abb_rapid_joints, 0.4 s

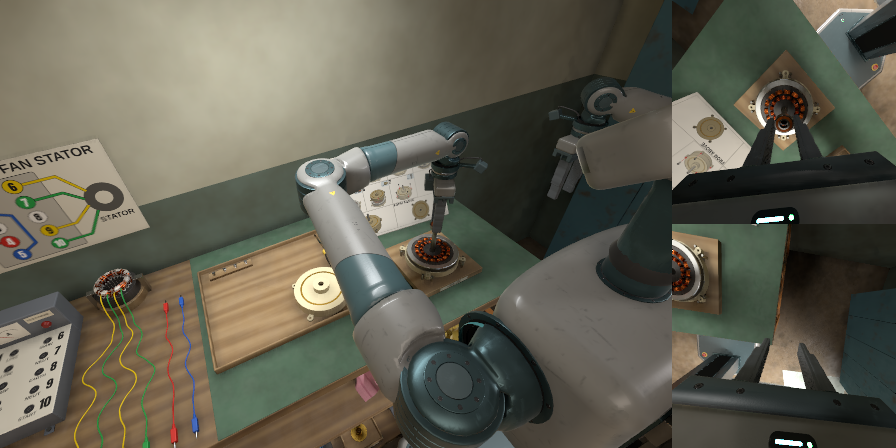R joints 98 85 -78 126 -77 106 -137, 398 -470 223, 0 0 -100, 0 -100 0, 52. L joints 96 0 -89 93 -84 91 -32, 513 -138 162, 0 0 -100, -82 58 0, 34. Torso joints 655. Base. Camera -31 391 775, 72 -29 -63, -43 -90 -8
T_ROB_R: MoveAbsJ [98.4,85.1,-78.1,126.4,-77.2,105.7,-137.0], vmax, fine, tool0;
T_ROB_R: g_MoveTo 51.7;
T_ROB_L: MoveAbsJ [95.9,-0.5,-88.6,92.7,-84.3,90.7,-31.9], vmax, fine, tool0;
T_ROB_L: g_MoveTo 33.5;
Set_torso [655.4];
Set_base [0.0,0.0,0.0];

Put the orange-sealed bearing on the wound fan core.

T_ROB_L: MoveAbsJ [95.2,-0.5,-89.1,92.9,-84.9,90.2,-31.7], vmax, fine, tool0;
T_ROB_L: g_MoveTo 28.7;
Set_base [0.0,0.1,0.0];
